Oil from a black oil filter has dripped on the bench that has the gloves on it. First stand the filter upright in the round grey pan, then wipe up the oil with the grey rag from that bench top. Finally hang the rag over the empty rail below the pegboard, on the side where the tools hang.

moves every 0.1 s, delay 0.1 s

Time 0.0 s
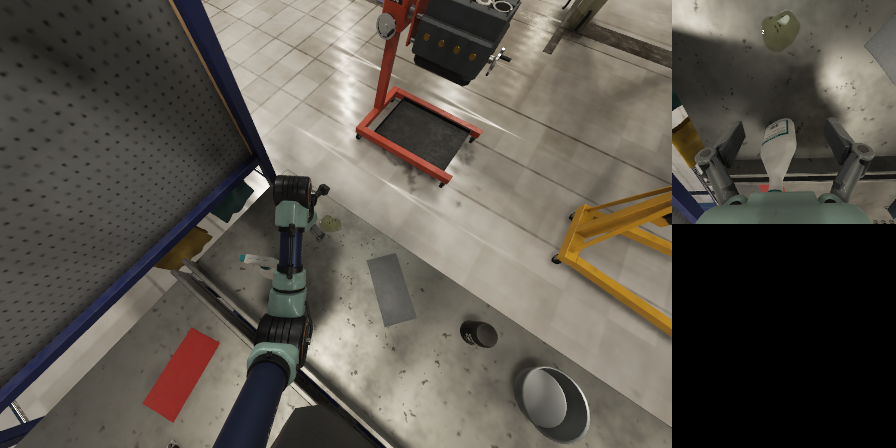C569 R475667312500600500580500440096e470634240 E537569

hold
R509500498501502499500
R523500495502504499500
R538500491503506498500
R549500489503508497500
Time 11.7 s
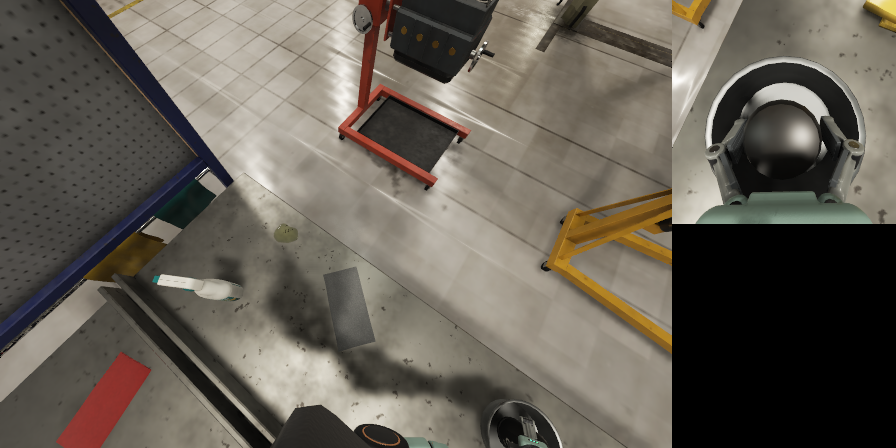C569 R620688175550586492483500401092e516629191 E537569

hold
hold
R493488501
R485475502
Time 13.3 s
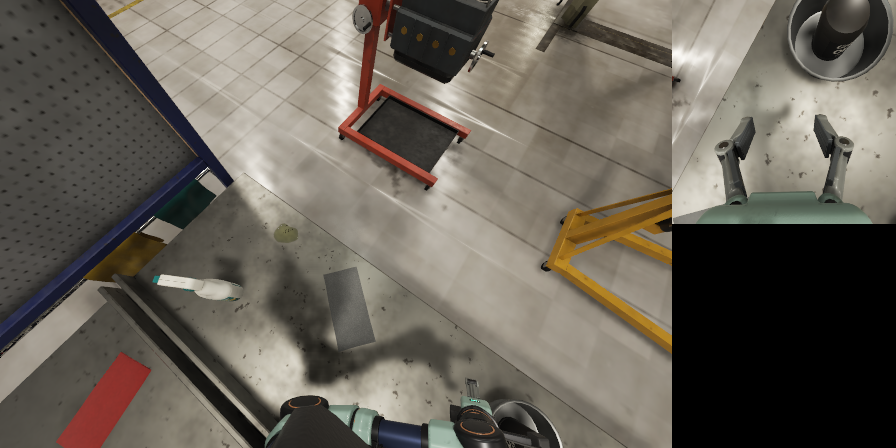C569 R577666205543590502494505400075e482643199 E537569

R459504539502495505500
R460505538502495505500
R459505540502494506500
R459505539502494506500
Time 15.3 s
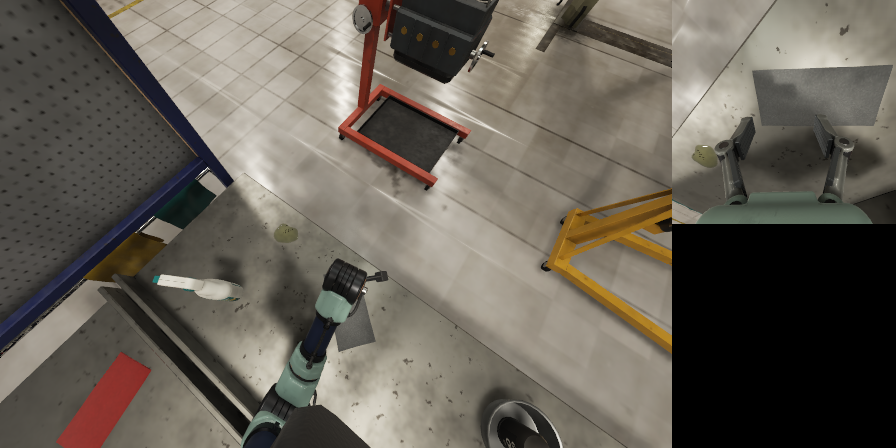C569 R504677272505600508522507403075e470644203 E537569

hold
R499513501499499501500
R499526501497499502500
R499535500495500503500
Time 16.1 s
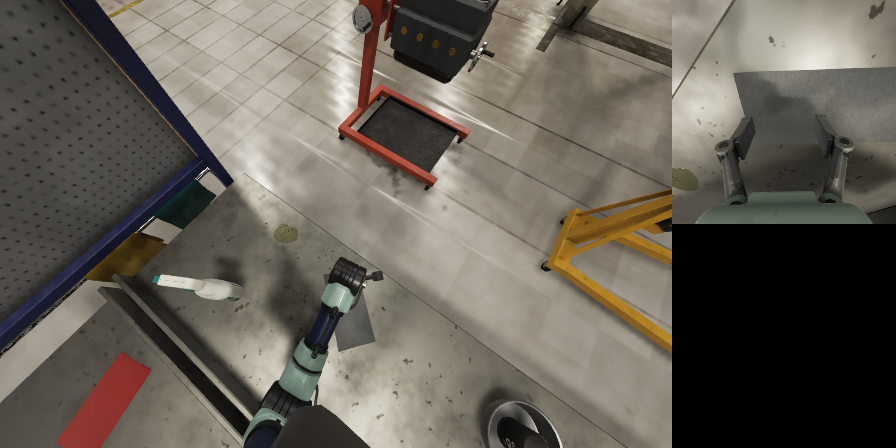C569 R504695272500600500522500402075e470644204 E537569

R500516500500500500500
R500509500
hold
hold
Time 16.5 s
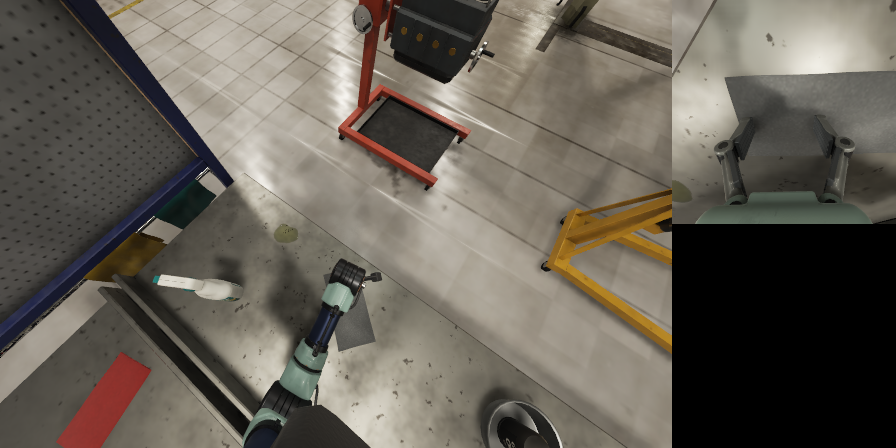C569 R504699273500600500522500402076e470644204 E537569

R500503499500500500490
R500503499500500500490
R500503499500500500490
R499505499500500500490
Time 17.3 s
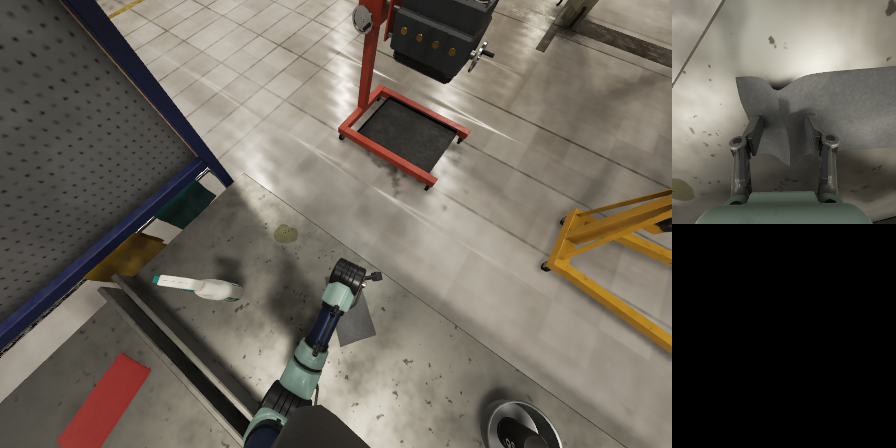C569 R504698273500600501522501402053e471644204 E537569

R498509497500500500490
R498509497499500501490
R498510497499500501490
R498510496499500500490
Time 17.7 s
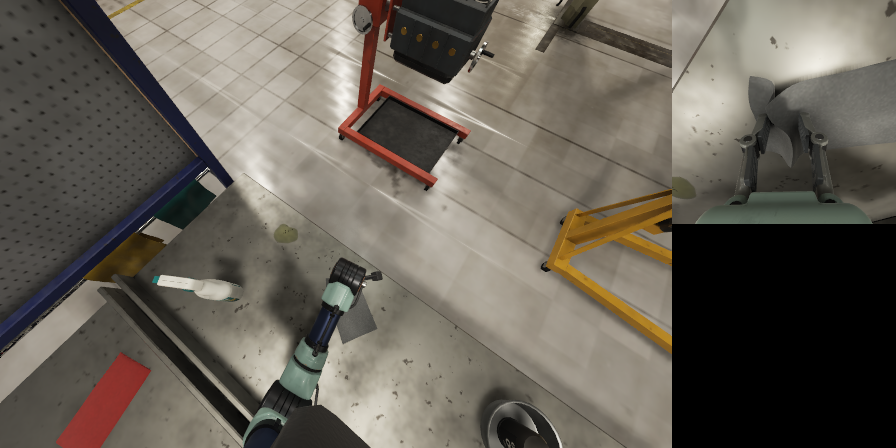C569 R504698273500600501522501402037e470644204 E537569

R498511495499500500490
R499511495499500500490
R499511495499500500490
R498511495499500500490
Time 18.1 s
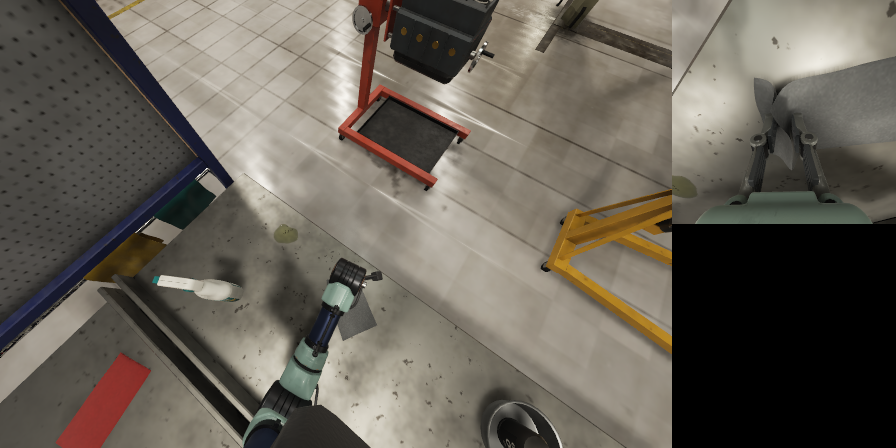C569 R504698273500600502522502402018e470644204 E537569

R498511495498500500492
R498511495498500500494
R499511495498500500495
R499511495499500500495
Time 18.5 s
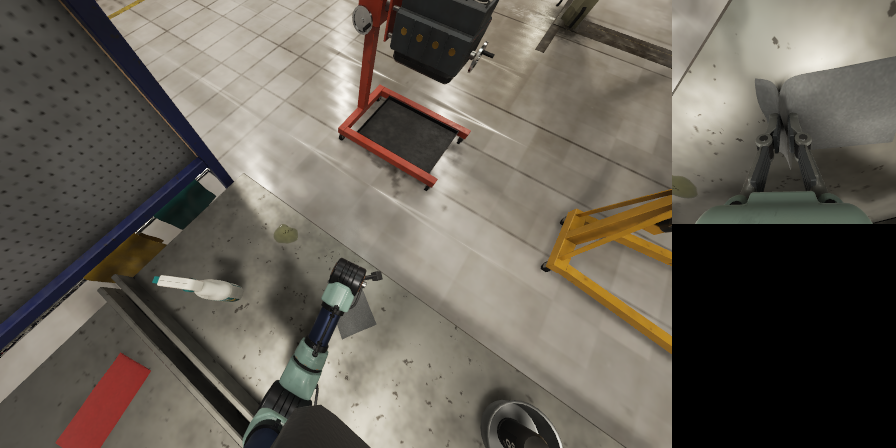C569 R504698274500600502522502402009e470644204 E537569

R498509495
R496499498
R492487502498499500500
R485477512499495500500
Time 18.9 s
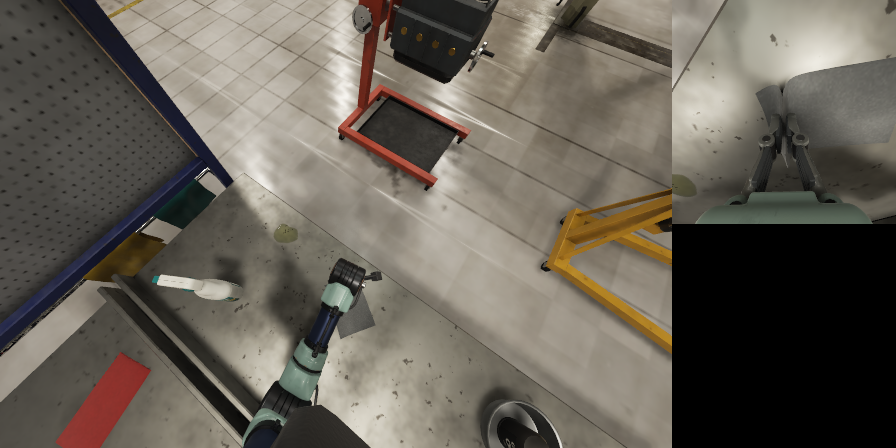C569 R503696273499600501522501403004e470644204 E537569

R480475522500491500500
R475485526500487500500
R472495528499484500500
R471501529500482501500
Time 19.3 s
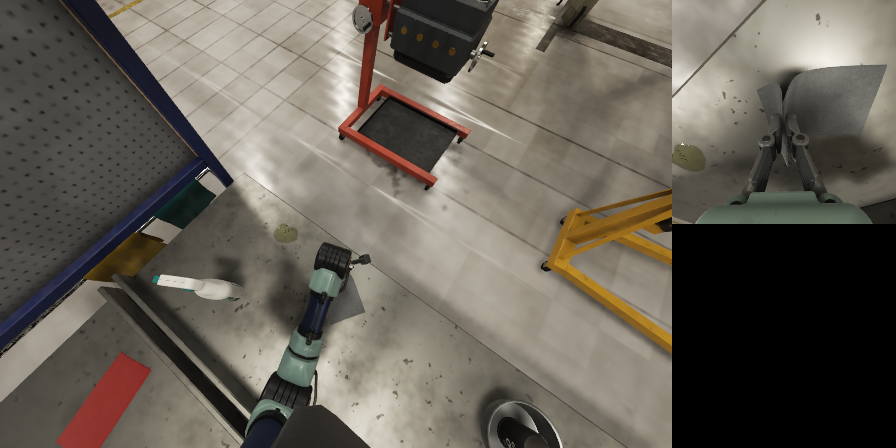C569 R494689282500600500536500407004e471643209 E537569

R471502529501482501500
R471501528501482501500
R471501529501482500500
R471501530500482500500
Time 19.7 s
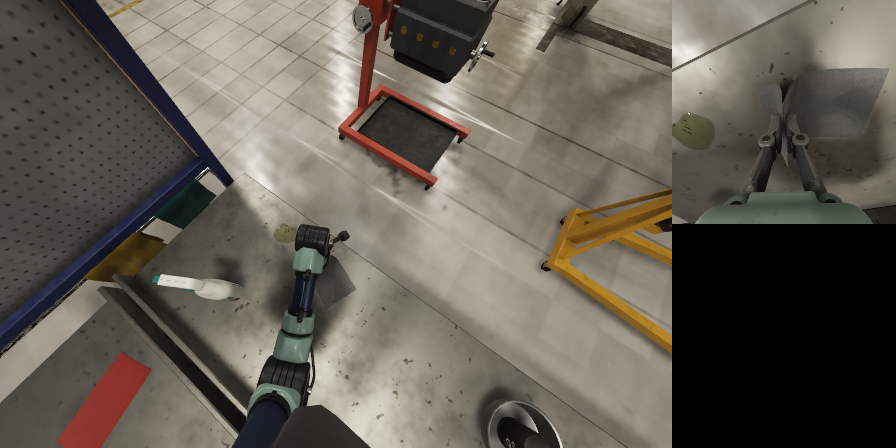C569 R482689294500600500559500419004e471642218 E537569

R471501529500482501500
R472501529501483501500
R473502527501483501500
R478501522501486500500
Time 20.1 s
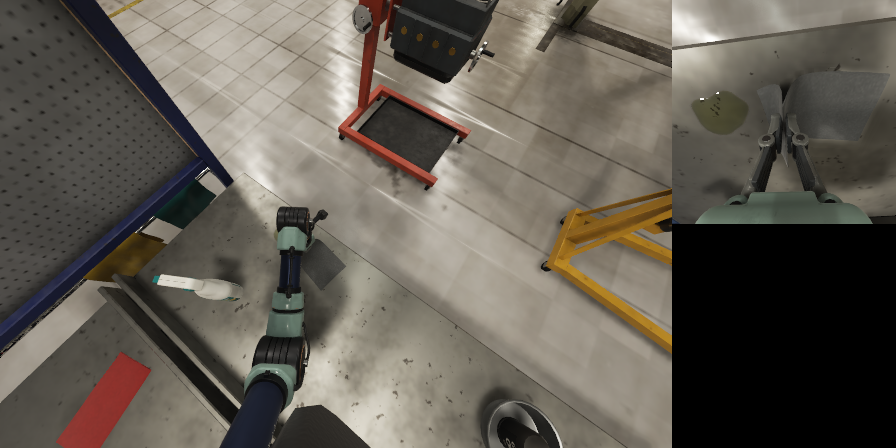C569 R470690306500600500578500437004e469638229 E537569

R485500516501490500500
R492500508
hold
R500500500
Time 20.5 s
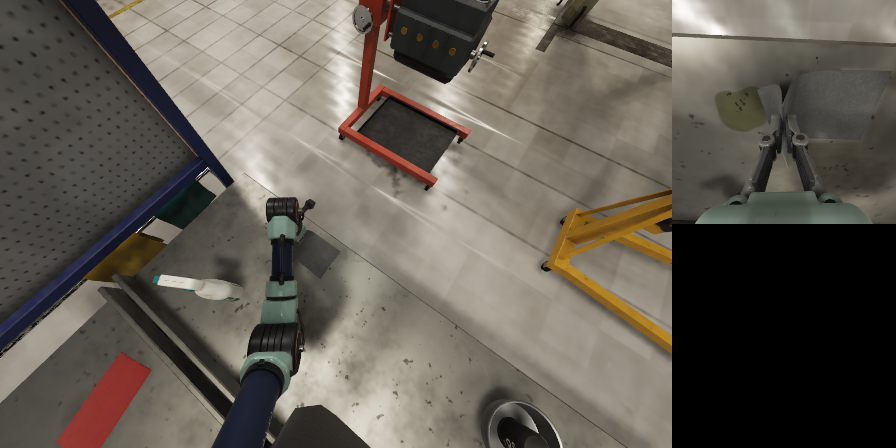C569 R464690312500600500585500447004e467636235 E537569

hold
R499501501
R495508504
R489515508500499500500
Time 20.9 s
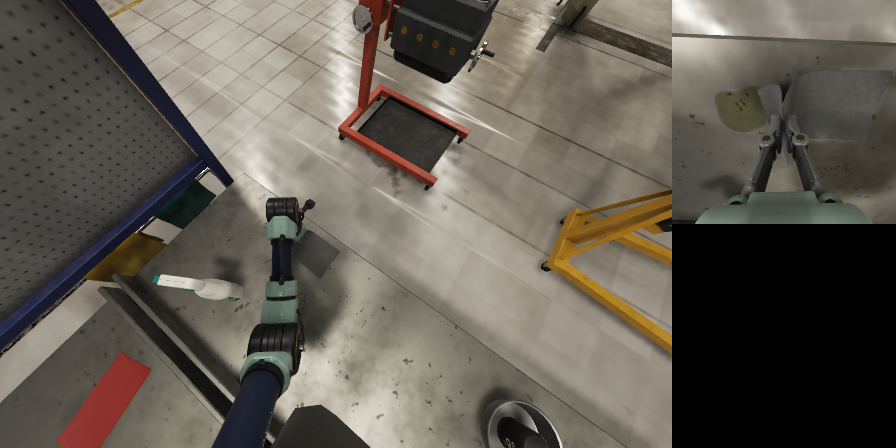C569 R464691312500600500584500446004e467636235 E537569

R485519509
R481518507
R475511500
R469505496
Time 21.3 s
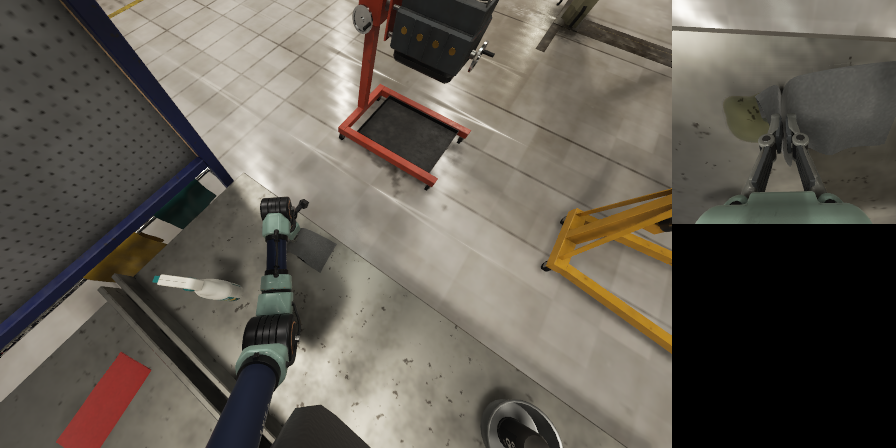C569 R457697316500600500585500447004e464634239 E537569

R474505505
R485505521
R502505531
R515505525
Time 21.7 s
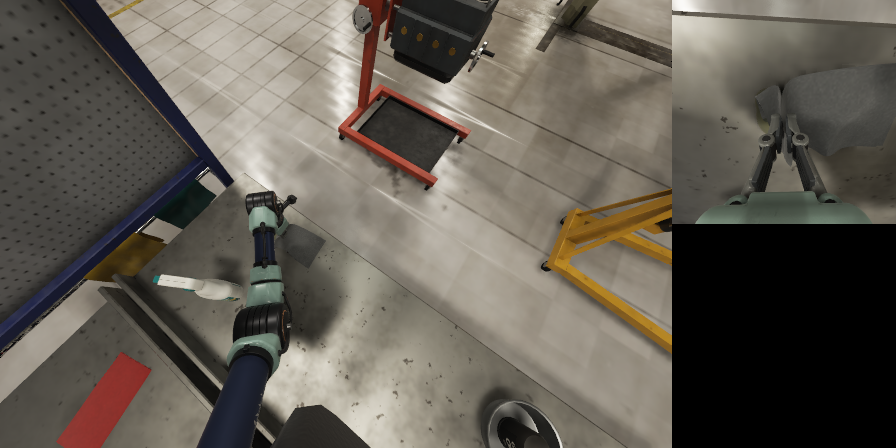C569 R449697321500600500585500447004e461631244 E537569

R515505503
R506505481
R489505471
R476505478
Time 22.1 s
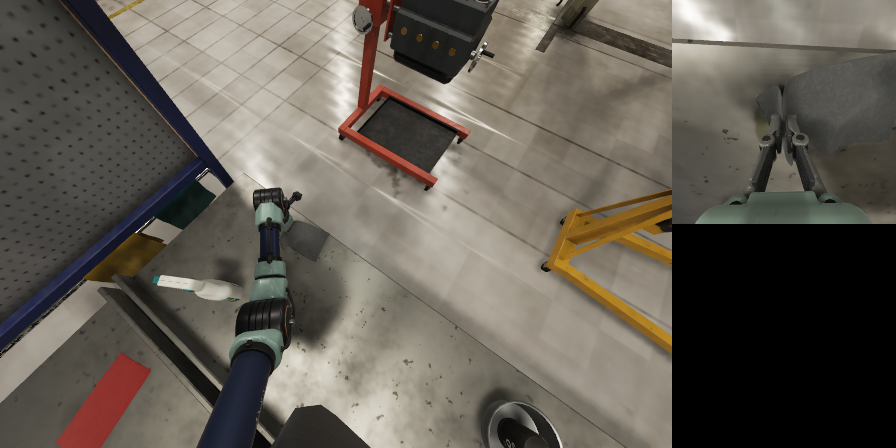C569 R452697321499600501585501447004e462629246 E537569

R473505497
R481505516
R496505528
R510505528
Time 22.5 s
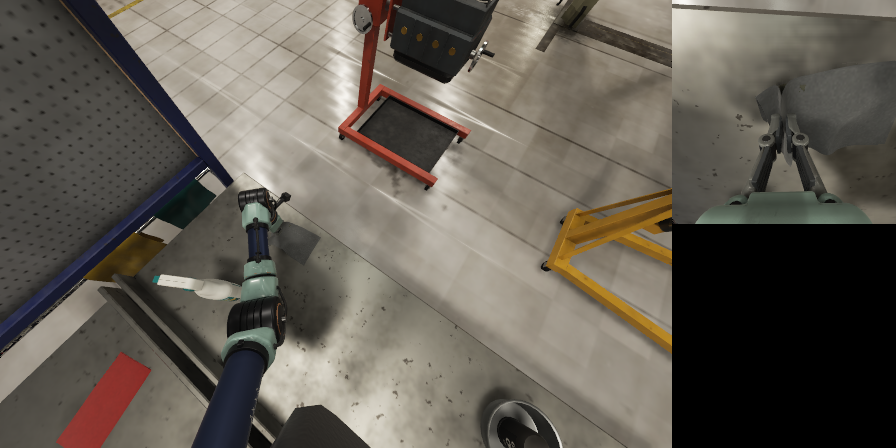C569 R443697323500600500585500447004e458629247 E537569

R516505510
R511505489
R495505474
R481505475
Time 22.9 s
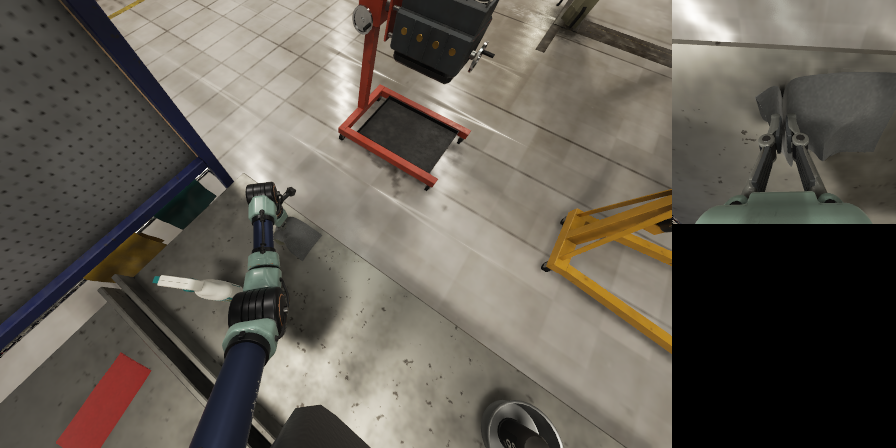C569 R447697326499600501585501447004e459626252 E537569

R473505491
R476505510
R489505525
R505505528
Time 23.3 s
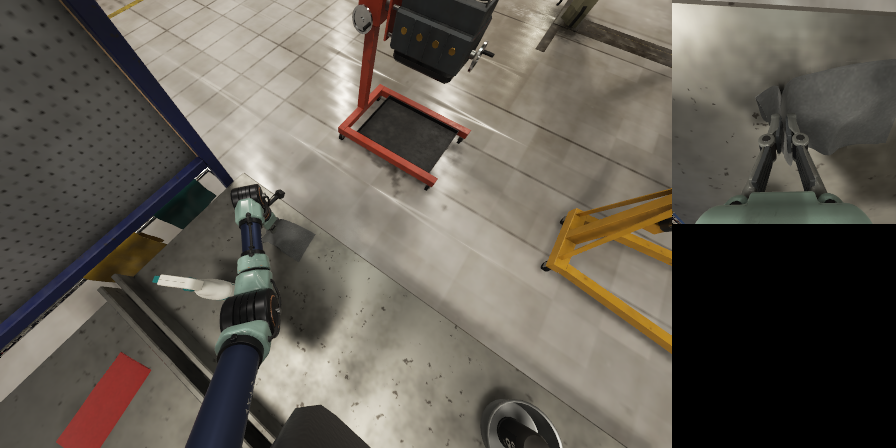C569 R438697325500600500585500447004e456626250 E537569

R516505515
R517505496
R502505479
R486505474
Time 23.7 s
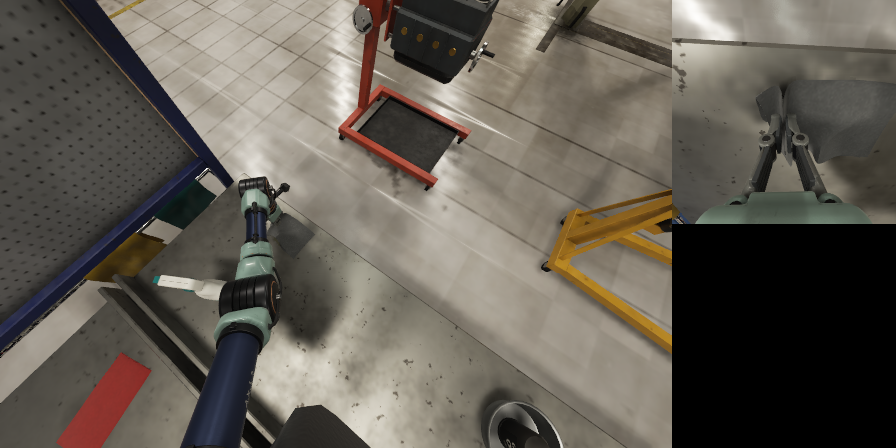C569 R442697330499600501585501447004e456621257 E537569

R477505486
R479505503
R494505518
R508505524
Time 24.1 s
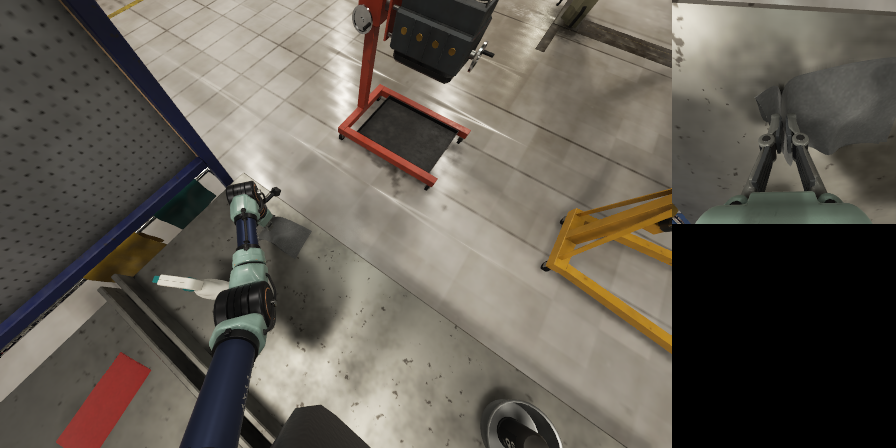C569 R435697327500600500585500447004e454623254 E537569

R507505518
R496505506
R492505499
hold
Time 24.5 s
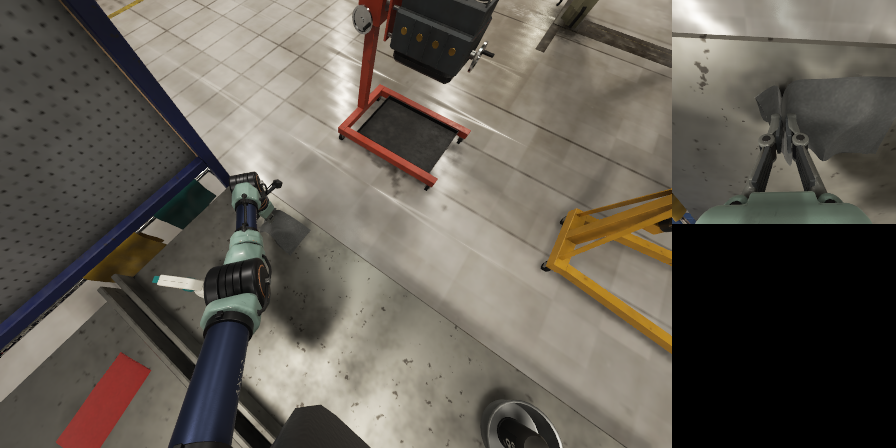C569 R435697334500600500585500447004e452613263 E537569

hold
R499493498504500502500
R499481499509500503500
R501467499514500503500
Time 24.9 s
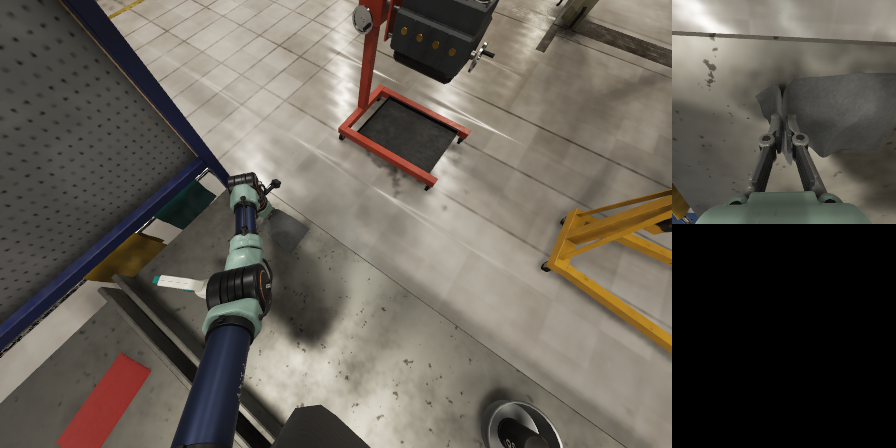C569 R435695334498600504585504447004e452616261 E537569

R502457501516499503500
R507454497516496500500
R515456494514492496500
R521462491511489491500
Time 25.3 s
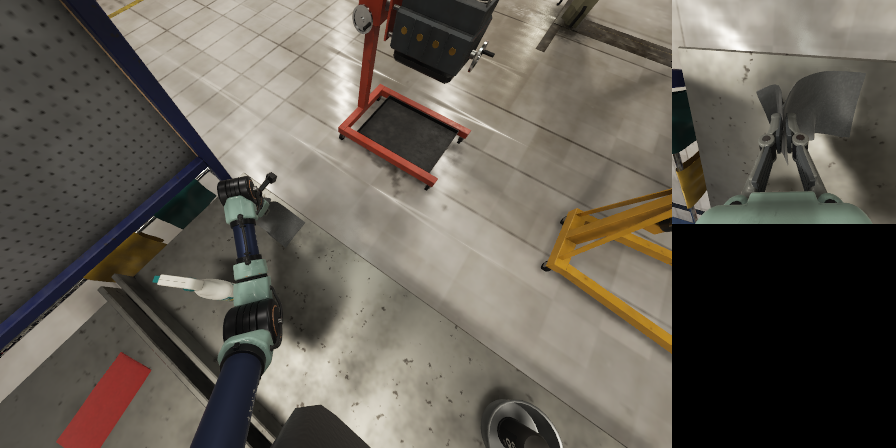C569 R436677333496596526587517453004e456629245 E537569

R525469489508487488500
R525476489505487486490
R526480489503488485500
R527481489502488485500
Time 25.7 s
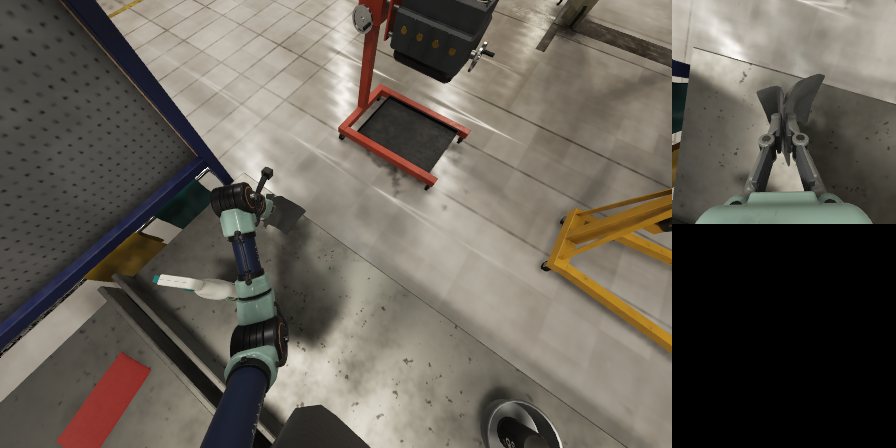C569 R446665329505593537595506471004e459634237 E537569

R527483488502487485500
R526483488502487485500
R526483488502488484500
R526482489502488484500
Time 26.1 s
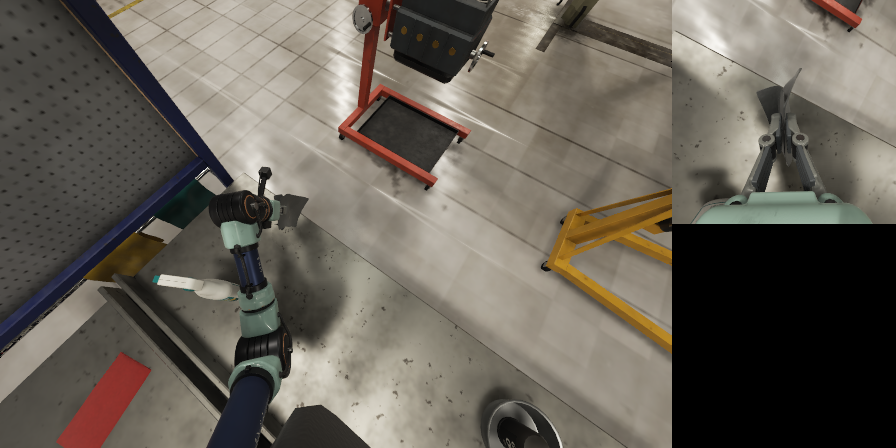C569 R457658324517589542598487489004e461637232 E537569

R526482488502487485500
R526482488502487485500
R526483488502488485500
R526482489502488485500
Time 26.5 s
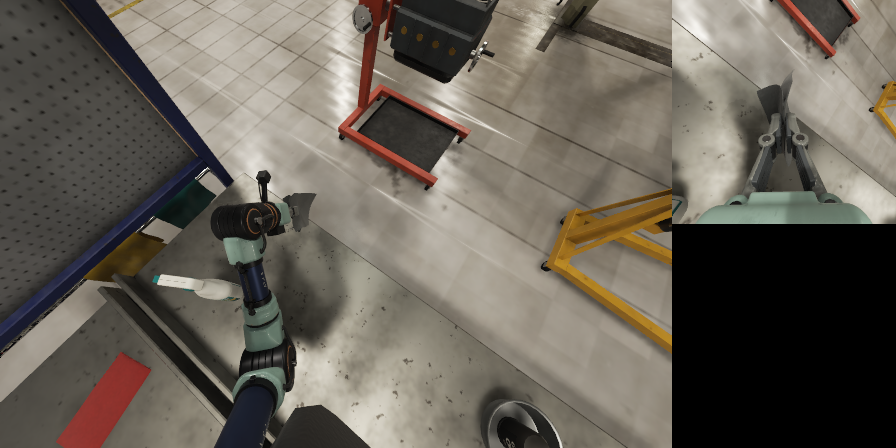C569 R467650319526583549594467506004e463639226 E537569

R526482488502488484500
R525482489502488485500
R525482488502487485500
R525482489503487485500
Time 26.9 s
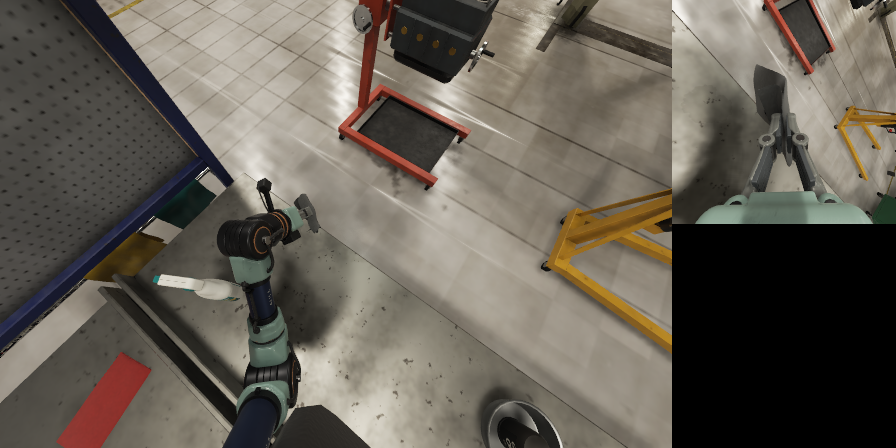C569 R478643315534575557583448521004e465641219 E537569

R524483489503488485500
R524483489502488486500
R525482489502488485500
R525482489503488485500
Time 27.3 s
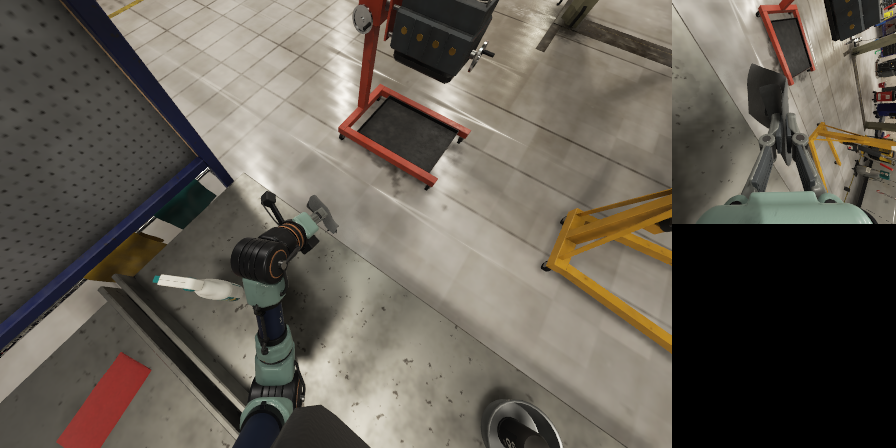C569 R488635310537566566565431533004e467643212 E537569

R524482489503488485500
R525482489503488485500
R525482489502487485500
R524482489502487486500
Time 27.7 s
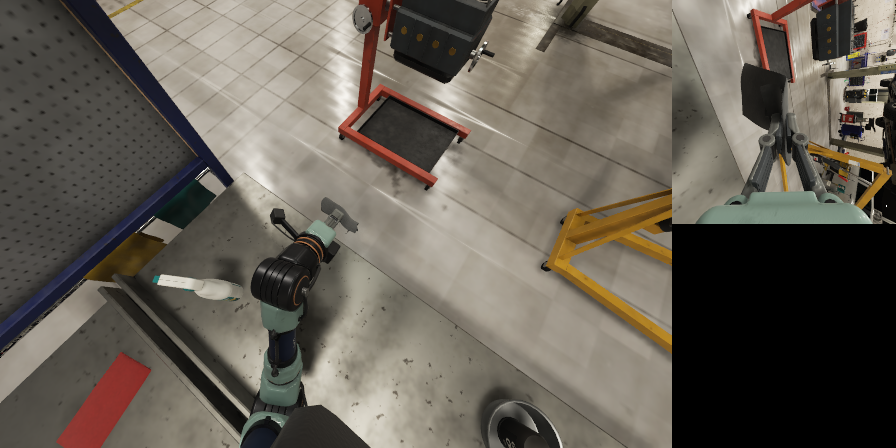C569 R499628305537556575542419540004e468644204 E537569

R523483490503489486500
R519486491503491488500
R514489493502493491500
R508493496501495495500
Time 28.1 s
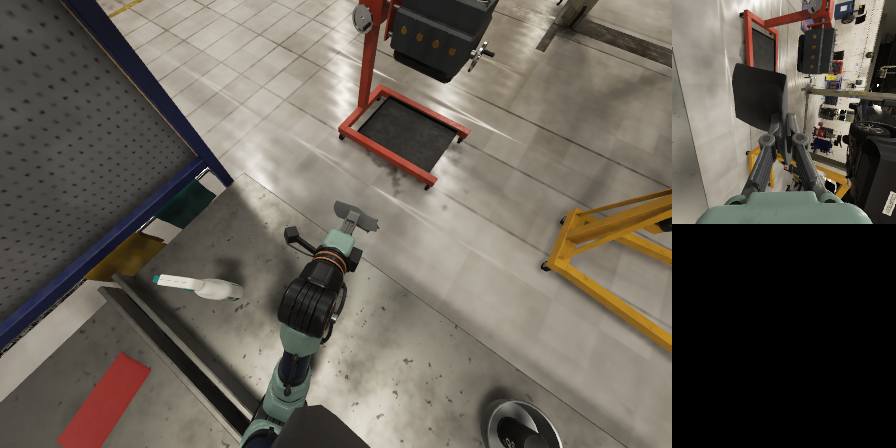C569 R507621301533547582521412542004e468644200 E537569

R503498499500498498500
hold
hold
hold
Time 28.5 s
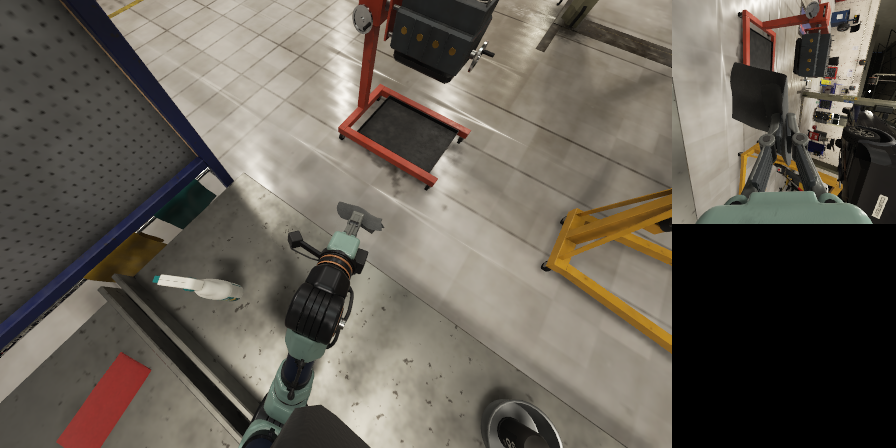C569 R509620301533546583517411542004e468644199 E537569

hold
hold
hold
hold
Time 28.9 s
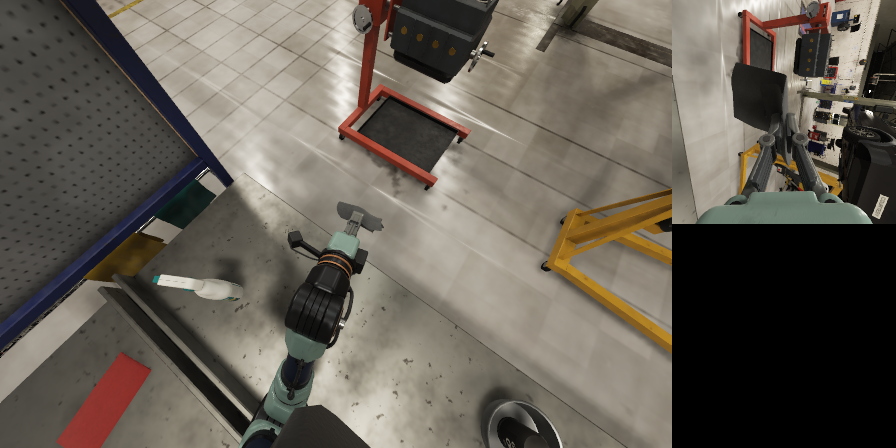C569 R509620301533546583517411542004e468644199 E537569

hold
hold
E504500
E521498
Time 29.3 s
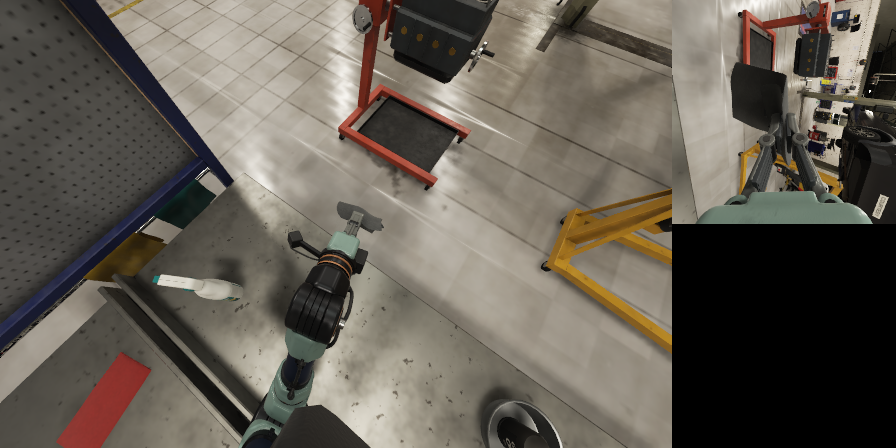C569 R509620301533546583517411542004e468644199 E537569

E549494
E583490
E614487
E639484
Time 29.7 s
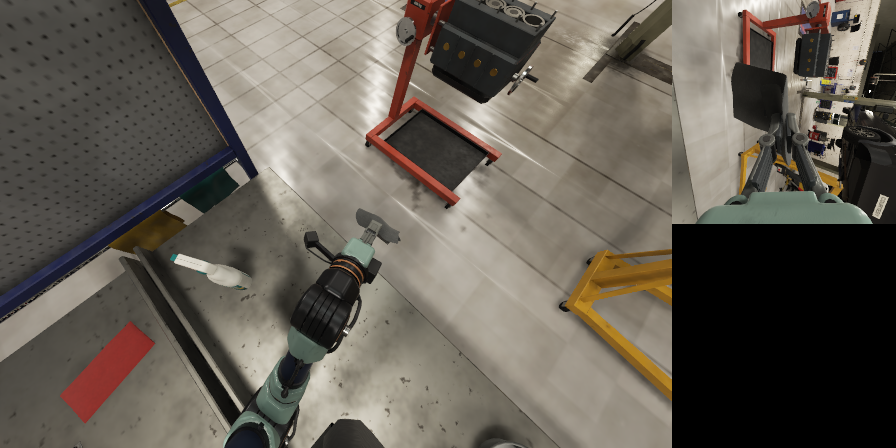C567 R522620297549546574526411538004e460644206 E549567

E654483
E659482
E651483
E633485
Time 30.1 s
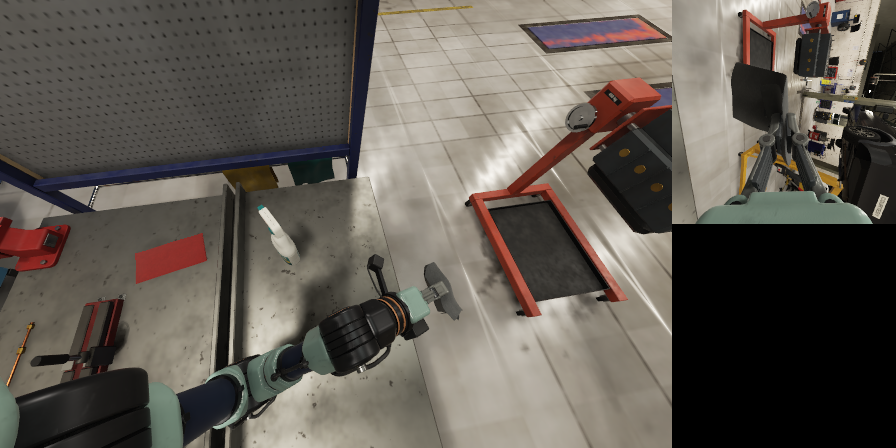C563 R552621269584546530543411515004e449645233 E586563

E608487
E575491
hold
hold
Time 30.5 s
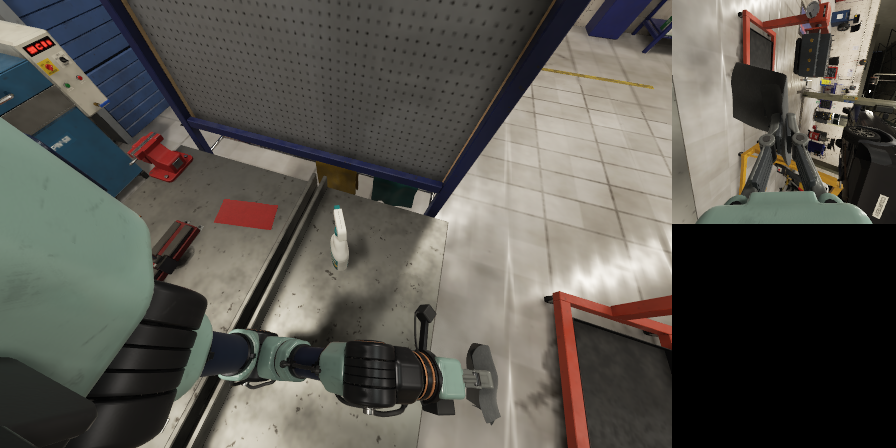C560 R561622242589546491545411495004e452646254 E611560

hold
hold
hold
hold
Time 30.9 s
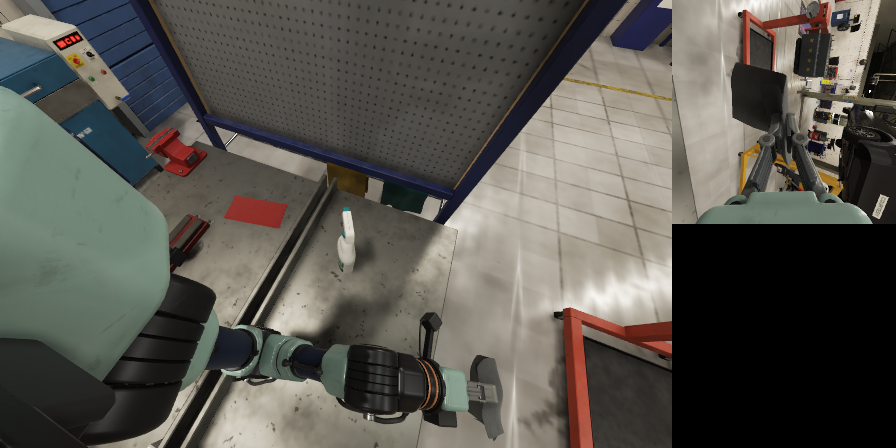C560 R561622239588546488545411493004e453646255 E613560

hold
R500499500
R500495500e500495500
R500488500e500488500
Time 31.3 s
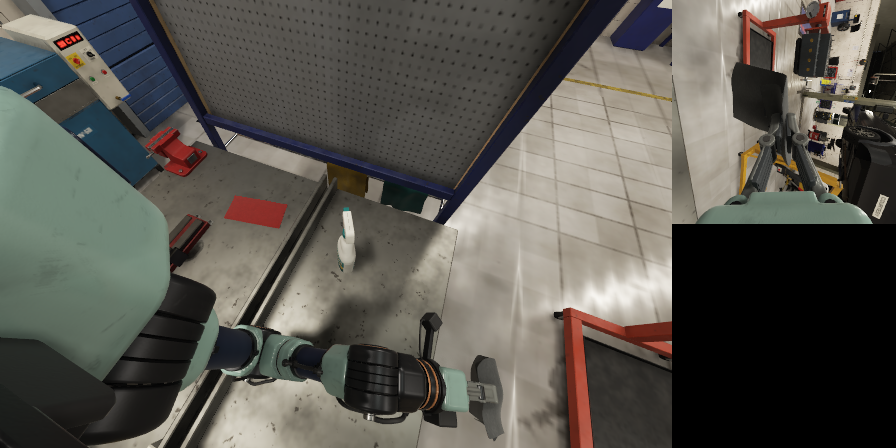C560 R561622239588546488545411493004e453646255 E613560

R500482500e499482500
R500478500e501479500
R500473500e504478499
R500472499e504478499
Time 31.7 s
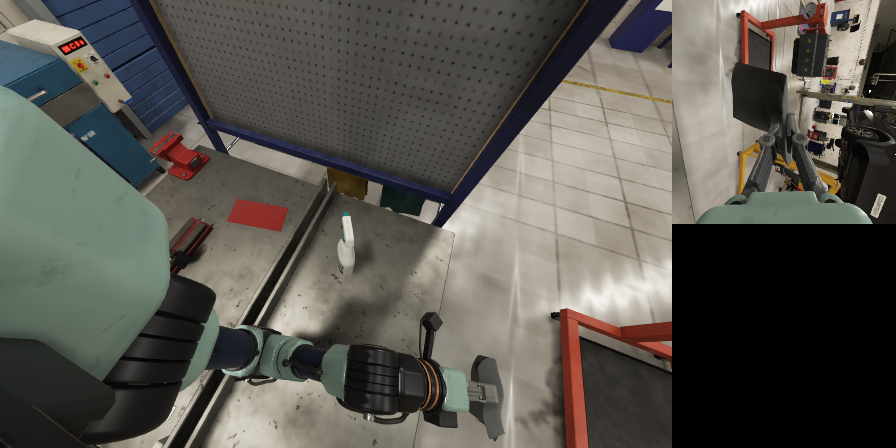C560 R561621239588546488545411493004e453647255 E613560

R500476499e502478500
R500479500e500479500
R500479501e499479500
R500478500e500478500
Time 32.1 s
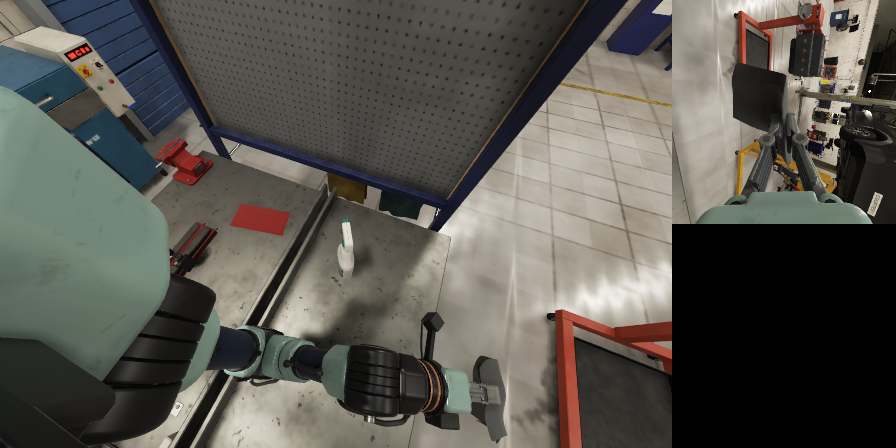C560 R561620239588546488545411493004e454647255 E613560

R500479500e499478500
R500478500e499478500
R500480500e499479500
R500480500e499479500
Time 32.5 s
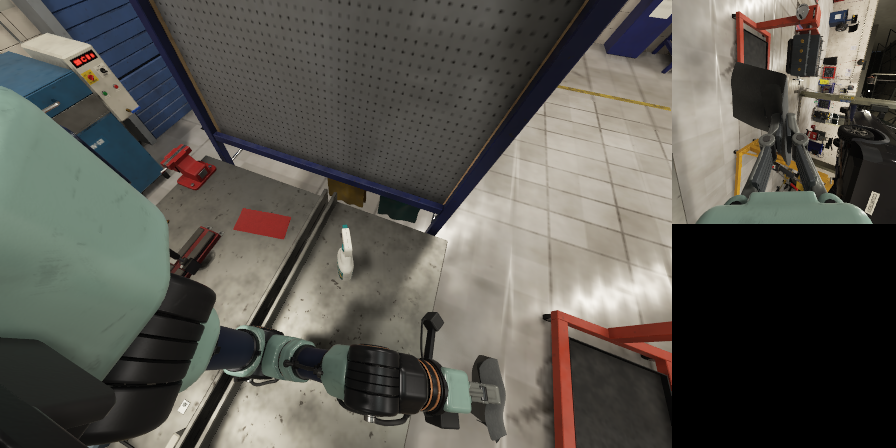C560 R561620239588546488545411493004e454647255 E613560

R500480500e499479500
R500479500e500479500
R500479500e500479500
R500480500e498479500
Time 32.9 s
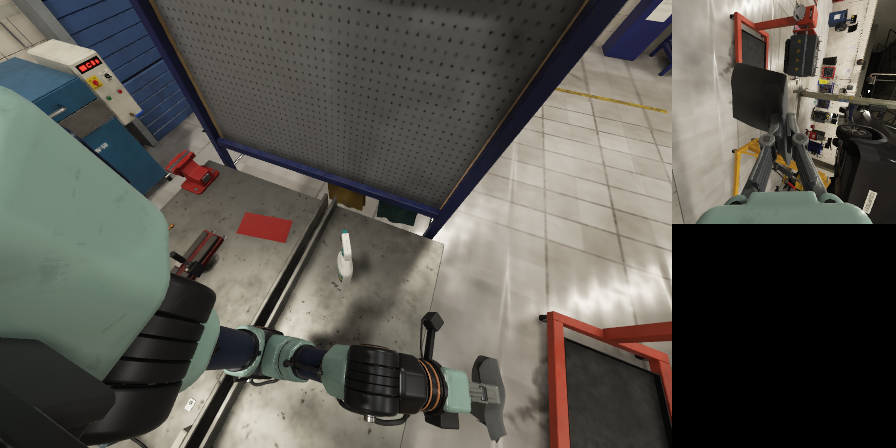C560 R561620239588546488545411493004e454647255 E613560

R500485500e494478501
R500492500e494486501
hold
hold
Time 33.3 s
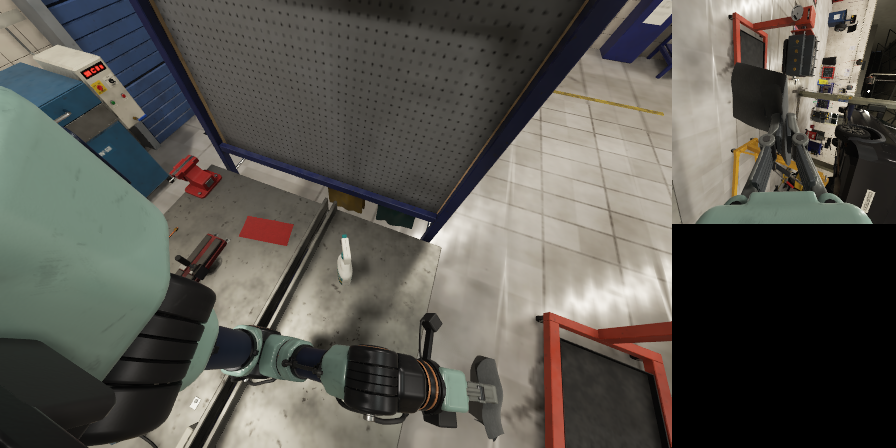C560 R561623239588546488545411493004e453646255 E613560

hold
hold
R500499500
hold
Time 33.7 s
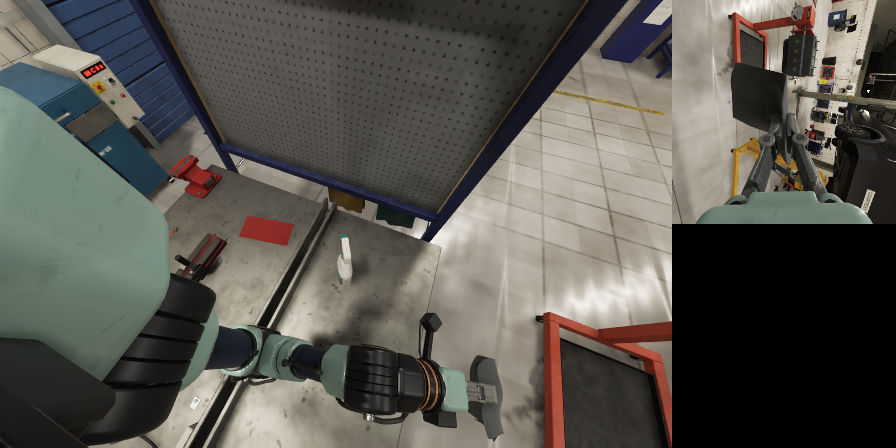C560 R561622239588546488545411493004e453646255 E613560

hold
hold
B498501499
B492502497
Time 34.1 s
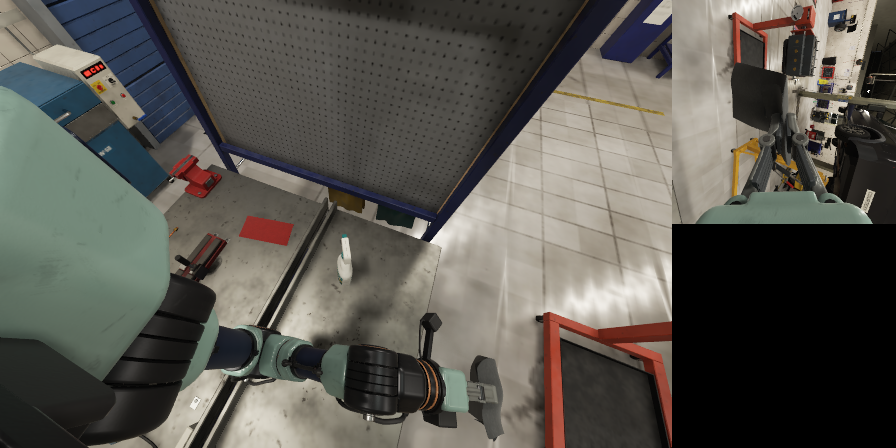C560 R561622239588546488545411493004e453646255 E613560

B483504493
B473506489
B464509485
B456512481
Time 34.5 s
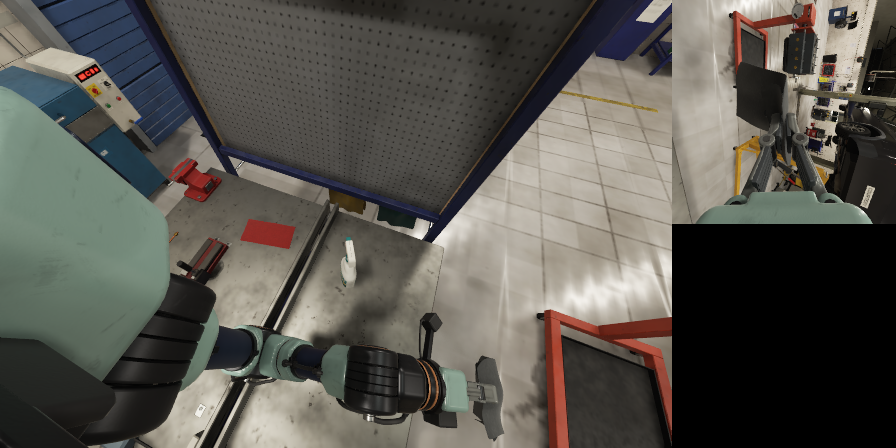C560 R561622239588546488545411493004e454646254 E613560

B449514478
B443515475
B438516473
B433518471
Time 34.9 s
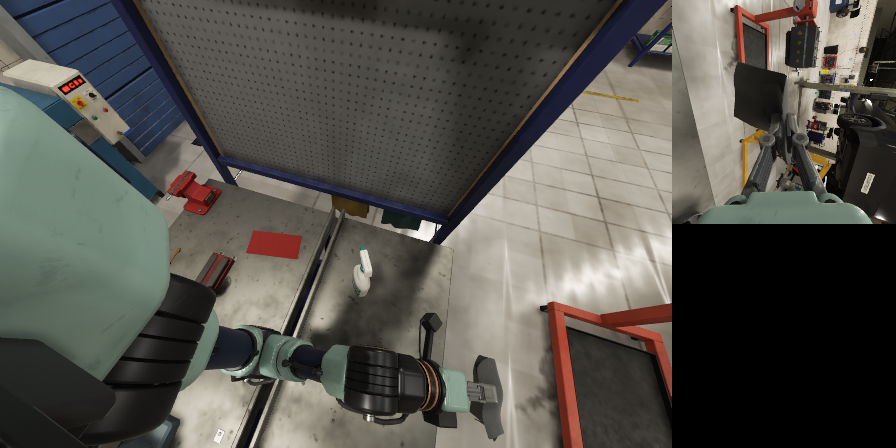C560 R561622239588546488545411493004e456646253 E613560

B432518471
B431518471
B431519470
B433519471
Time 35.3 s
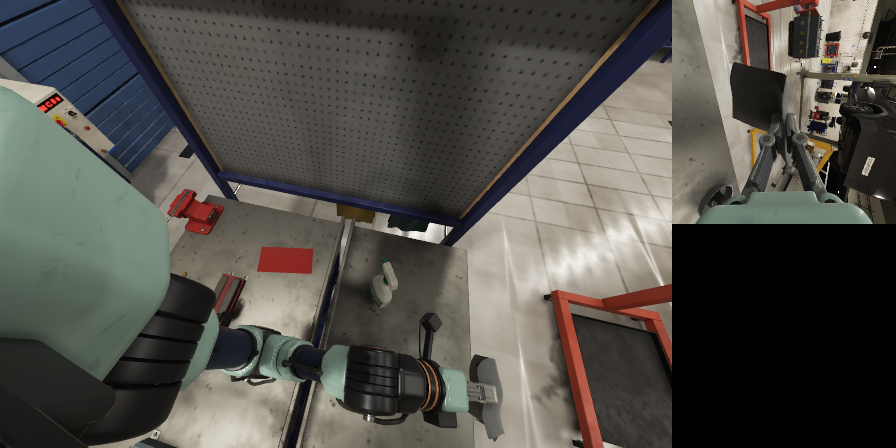C560 R561622239588546488545411493004e456646253 E613560

B436517472
B440516474
B445514476
B454512480
